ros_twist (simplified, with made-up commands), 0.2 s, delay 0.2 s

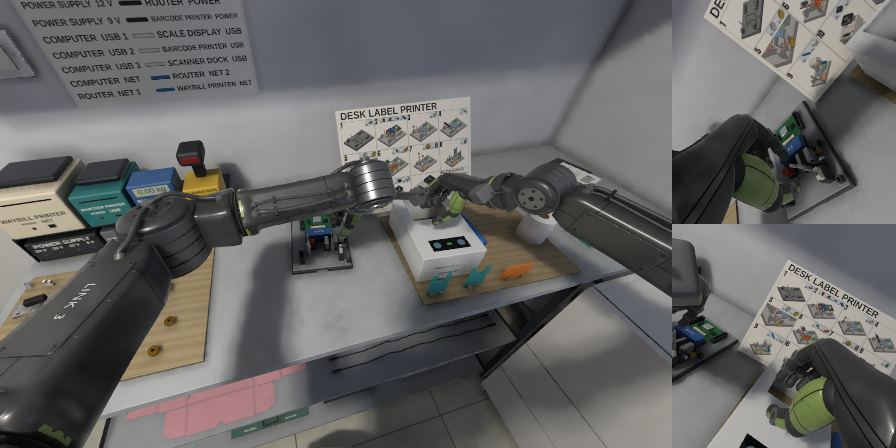R 575 -217 971, 16 31 -94, 91 32 26, 30, tips 15 24 124, 21 69 126, 4 69 125, -12 70 122, -28 72 109. L 555 -11 938, -2 22 -97, -99 -16 -2, 14, tips 15 -26 124, 15 -68 125, 7 -43 73, -10 -40 66, -21 -40 59. Base. Head 0 44. Camera 106 -3 1380, 72 0 -69, 0 -100 0

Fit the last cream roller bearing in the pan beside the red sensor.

right_twist: {linear: {x: 0.000, y: 0.000, z: 0.000}, angular: {x: 0.00, y: 0.00, z: 0.00}}
right_gripper: {position: 0.030}
right_thumb: {thumb_x: 0.000, thumb_y: 0.000, thumb_z: 0.000}
right_index: {index_x: 0.000, index_y: 0.000, index_z: 0.000}
right_middle: {middle_x: 0.000, middle_y: 0.000, middle_z: 0.000}
right_ring: {ring_x: 0.000, ring_y: 0.000, ring_z: 0.000}
right_little: {little_x: 0.000, little_y: 0.000, little_z: 0.000}
left_twist: {linear: {x: -0.021, y: 0.185, z: 0.007}, angular: {x: -0.08, y: 0.00, z: 0.43}}
left_gripper: {position: 0.021}
left_thumb: {thumb_x: 0.000, thumb_y: 0.010, thumb_z: 0.000}
left_index: {index_x: 0.000, index_y: -0.011, index_z: 0.000}
left_middle: {middle_x: 0.000, middle_y: 0.000, middle_z: 0.000}
left_ring: {ring_x: 0.000, ring_y: 0.000, ring_z: 0.000}
left_little: {little_x: 0.000, little_y: 0.000, little_z: 0.000}
cmd_vel: {linear: {x: 0.000, y: 0.000}, angular: {z: 0.00}}
head: {pan: 0.00, tilt: 0.00}
